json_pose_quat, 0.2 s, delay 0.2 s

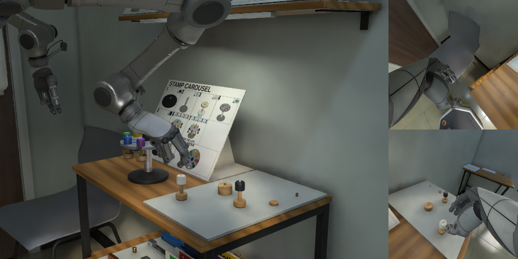R 486 -180 923, 39 6 -92, 26 -96 5, 33, tips 14 26 135, 26 75 136, 7 76 135, -11 44 71. L 392 375 1000, 9 -50 -86, -20 -86 47, 49, tips 13 -18 134, 26 -84 136, 7 -84 136, -11 -43 72. Base. Camera -112 -1048 1238, 59 77 -22, 79 -61 -1
{"right": {"position": [0.486, -0.180, 0.923], "rotation": [0.002, -0.970, -0.133, -0.201], "gripper": 0.033, "thumb": [0.014, 0.026, 0.135], "index": [0.026, 0.075, 0.136], "middle": [0.007, 0.076, 0.135], "ring": [-0.011, 0.044, 0.071]}, "left": {"position": [0.392, 0.375, 1.000], "rotation": [0.253, 0.962, -0.084, 0.067], "gripper": 0.049, "thumb": [0.013, -0.018, 0.134], "index": [0.026, -0.084, 0.136], "middle": [0.007, -0.084, 0.136], "ring": [-0.011, -0.043, 0.072]}, "base": [0.000, 0.000, 0.000]}

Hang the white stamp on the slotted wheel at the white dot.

{"right": {"position": [0.501, -0.181, 0.889], "gripper": 0.042, "thumb": [0.014, 0.022, 0.135], "index": [0.026, 0.080, 0.136], "middle": [0.007, 0.080, 0.136]}, "left": {"thumb": [0.013, -0.019, 0.134], "index": [0.026, -0.084, 0.135], "ring": [-0.011, -0.044, 0.072]}}
